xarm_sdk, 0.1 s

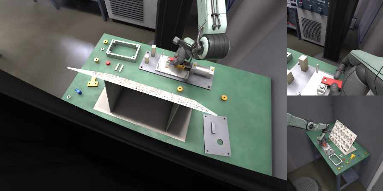R 515 133 873, 7 -36 -93, -99 4 -9, 4, tips 22 38 130, 24 69 131, 8 54 75, -13 51 68. Base. Camera 964 136 1405, -37 -14 -92, -33 94 -1
arm.set_servo_cartesian([515.0, 133.4, 872.7, -174.2, -20.7, -94.2])
arm.set_gripper_position(33)
arm.move_thumb(22.1, 38.0, 129.6)
arm.move_index(24.4, 69.1, 131.3)
arm.move_middle(8.0, 54.2, 75.2)
arm.move_ring(-13.5, 51.4, 67.8)
base.move(0.0, 0.0, 0.0)

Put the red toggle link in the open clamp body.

arm.set_servo_cartesian([515.3, 133.9, 871.4, -173.2, -22.0, -94.6])
arm.set_gripper_position(0)
arm.move_thumb(23.2, 44.9, 126.6)
arm.move_index(25.6, 63.0, 128.3)
arm.move_middle(8.1, 53.8, 75.5)
arm.move_ring(-13.4, 50.6, 68.2)
base.move(-0.1, 0.0, 0.0)
